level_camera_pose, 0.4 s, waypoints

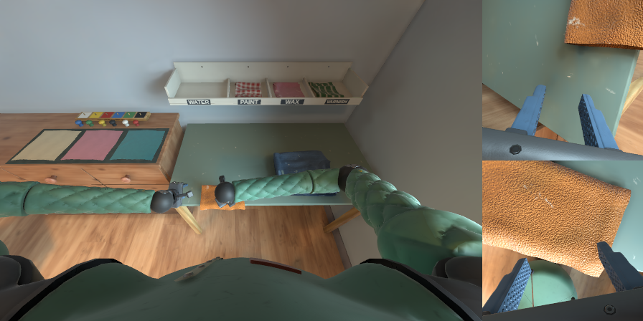R -58 793 351, 2 96 27, 85 -16 50, 81. L -292 760 392, 10 77 64, -8 64 -76, 41. Base. Head 0 52. Camera 1621, 0 79 61, 100 0 0
R486698338502596527585484550081 L427690348510577564492564424041 B500500500 E500500

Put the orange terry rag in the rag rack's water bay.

R492698334499590543566468568073 L432693341509570571491571431045
